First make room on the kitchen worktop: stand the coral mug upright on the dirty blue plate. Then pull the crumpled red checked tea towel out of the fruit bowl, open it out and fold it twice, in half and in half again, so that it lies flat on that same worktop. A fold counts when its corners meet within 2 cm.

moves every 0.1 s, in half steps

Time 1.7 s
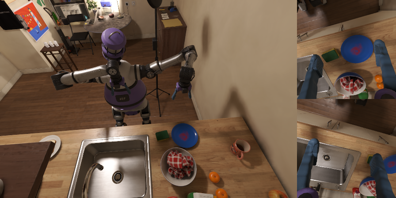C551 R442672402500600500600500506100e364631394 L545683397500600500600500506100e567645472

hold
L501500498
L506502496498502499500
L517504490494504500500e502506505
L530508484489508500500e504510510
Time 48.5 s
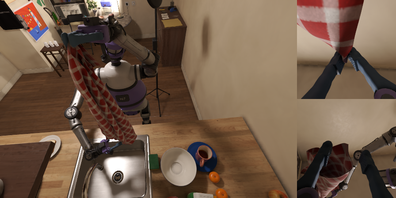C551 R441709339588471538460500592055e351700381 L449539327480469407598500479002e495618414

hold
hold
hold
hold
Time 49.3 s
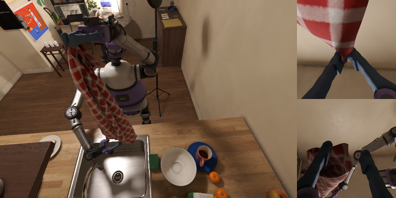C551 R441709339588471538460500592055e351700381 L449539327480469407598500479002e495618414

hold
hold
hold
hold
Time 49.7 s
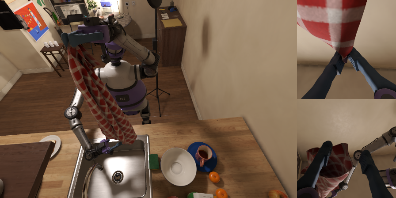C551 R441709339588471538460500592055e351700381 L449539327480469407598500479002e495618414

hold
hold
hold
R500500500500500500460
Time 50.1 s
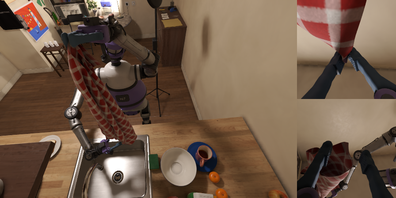C551 R441709339588471538460500592055e351700381 L449539327480469407598500479002e495618414

R500500500500500500460
R500500500500500500460
R500500500500500500460
R500500500500500500477
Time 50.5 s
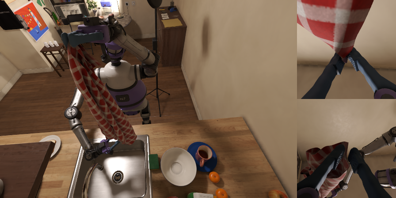C551 R441709339588471538460500592005e351700381 L449539327480469407598500479002e495618414

hold
hold
hold
hold
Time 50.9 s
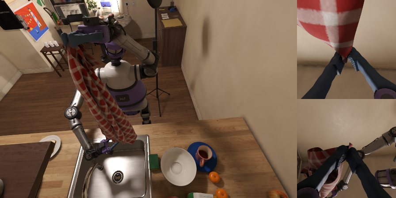C551 R441709338588471538460500592001e351700381 L449539327480469407598500479002e495618414

hold
R501500503
hold
hold
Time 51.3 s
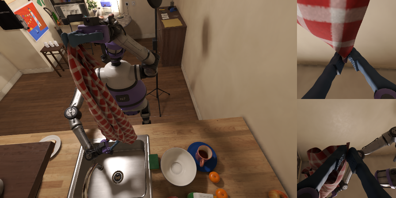C551 R441709339588471538460500592001e350700381 L449539327480469407598500479002e495618414

hold
hold
hold
hold
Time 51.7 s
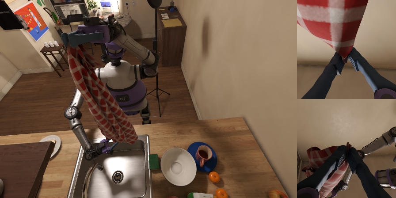C551 R441709339588471538460500592001e350700381 L449539327480469407598500479002e495618414

hold
R493478497494506500500
R483450495487512499500
R470424494481518499500
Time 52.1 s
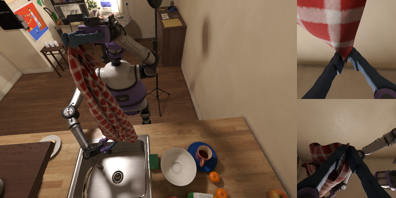C551 R439704338589472535464504593001e345696381 L449539327480469407598500479002e495618414

R465410495477522497500
R463400491475526497500
R463398491473526498500e431444522 L502504501
R462396493473526498500e438444525 L514520503503502499500
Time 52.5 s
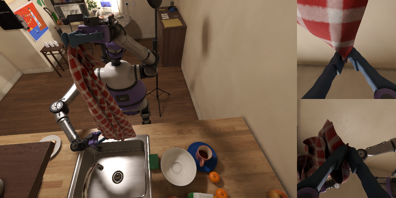C551 R431682337594476523482523596001e329685385 L449539327480469407598500479002e496618414

R463396491474526496500e445448525 L527540507505504498500
R464398492474526496500e450458527 L546564510510508497500
R466396493473524498500 L558582512512512498500
R472398495475524498500 L563592515512514496500
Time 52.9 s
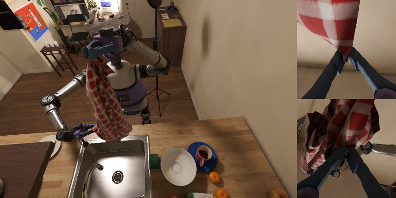C551 R423660335597477509501542591002e318675391 L458552329475474407597500474002e516626411

R478396496473524498500 L563596515513514494500
R486394497473524498500 L563596515515512495500e597560515
R494394500473524498500 L563596515515512495500e590560523
R501394503470524499500 L562598516515514495500e585564525
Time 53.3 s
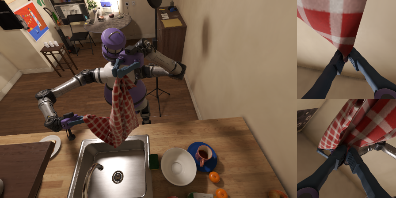C551 R420636334597476496518560578002e314666395 L472573333466484407594500466002e538639413

R509396506470522499500 L556600516513514494500e577564529
R515396506470522499500 L546602514513514494500e569566532
R521396506470522501500 L535604514513514494500e559562535
R525394508470522501500 L523606512511514494500e552558536
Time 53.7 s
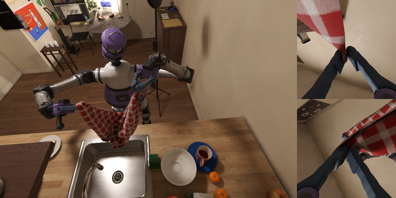C551 R423613335596474486529576558001e317655396 L482596336457494410590500457002e553654420

R524394510470522501500 L515608510510514496500
R524394510470520501500 L503608510509514495500
R525394508470520501500 L492608510509514495500
R523394507470522499500 L484606509509512495500
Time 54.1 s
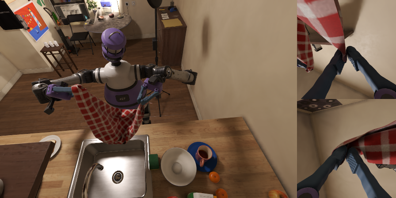C551 R428590337593471478535587534002e324643398 L483620338448502415585500448002e562666427

R522394509470522499500 L480606507507512494500e519536523
R522394509470522501500 L480606507507512494500e518532525
R524396510470522501500 L479606509506514496500e516534524
R524398510470522499500 L480606507506514496500e513534520
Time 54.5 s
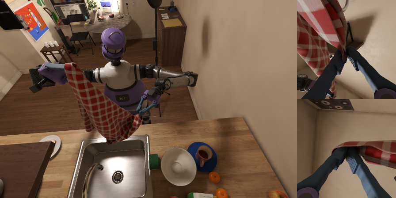C551 R433566339589465471538592507002e335630401 L479643340441508420580499440002e566673432

R523402507472520500500 L480604507506512496500e510532517
R517422507477516499500 L479604509507512494500e507526514
R511446504484512498500 L479606509507512494500
R504472501 L480604507507512494500
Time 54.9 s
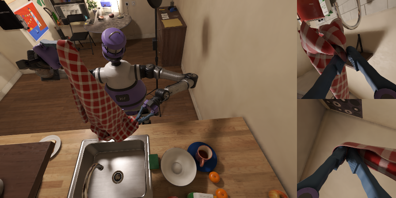C551 R437549341585460467538592486002e347622404 L474666342434513426575499433002e568680435

L480606507507514494500
L480602507506512496500
L480596507506510496500
L484578507506510496500
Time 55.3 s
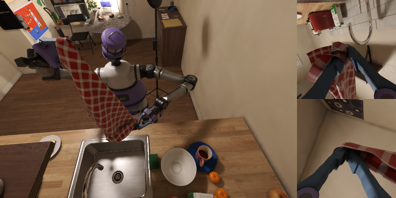C551 R438548341585459466538591485001e347622404 L470688344428519433568500427002e567686435

L490554504503506497500
L494528504
L499510502501502498500
L500502500
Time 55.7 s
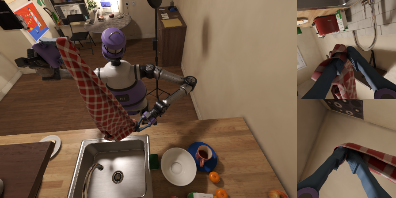C551 R438548341585459466538591486001e347622404 L469696344427521435566500425002e567688435

R500498500 L500500500
hold
hold
hold
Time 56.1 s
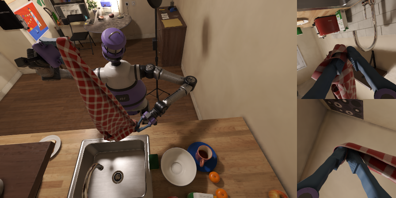C551 R438548341585459466538591486001e347622404 L469696344426521436566500425002e567688435

hold
hold
hold
L500500500500500500540
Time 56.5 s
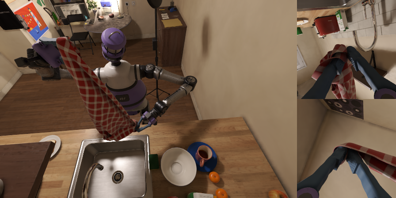C551 R438548341585459466538591486001e347622404 L469696344426521436566500425002e567688435

L500502500500500500540
L500502500500500500540
L500500500500500500533
hold
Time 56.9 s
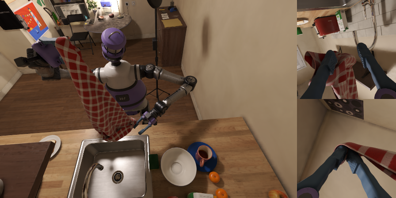C551 R437548341585459466538591486001e347622404 L469696344427521435566501425042e567688435

hold
hold
hold
hold
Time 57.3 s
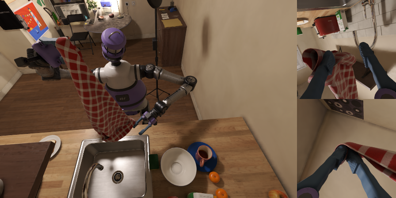C551 R437548341585459466538591486001e347622404 L469696344427521436566501425050e567688435

L509502510501502498500
L523504522501504496500
L539506533504508495500
L548508541504510495500
